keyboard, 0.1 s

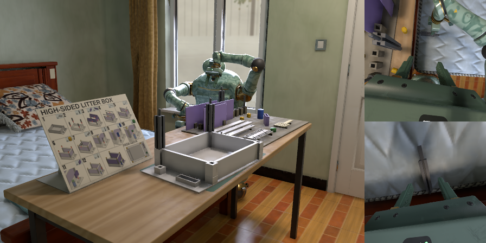R 4 618 2112, 0 100 0, 54 0 84, 63. L 193 291 2274, -28 91 -32, -75 0 66, 59. Base. Camera 1265, 0 23 97, 100 0 0

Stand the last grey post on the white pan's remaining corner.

R> f10 x7
